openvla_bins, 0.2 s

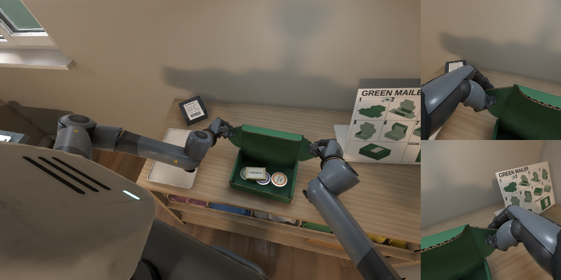R 359 31 762, -26 2 97, 83 -51 23, 0, tips 16 40 123, 24 54 124, 6 58 125, -13 42 57. L 84 -29 855, 73 24 64, 27 76 -60, 0, tips 16 -39 123, 24 -53 124, 6 -57 124, -13 -42 57. Base. Camera 1649, -15 -56 -82

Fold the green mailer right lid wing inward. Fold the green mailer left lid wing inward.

119 134 126 137 143 150 1 128 128 128 128 128 128 128 128 128 128 128 128 130 137 122 129 115 103 0 128 128 128 128 128 128 128 128 128 128 128 128 128 128 128
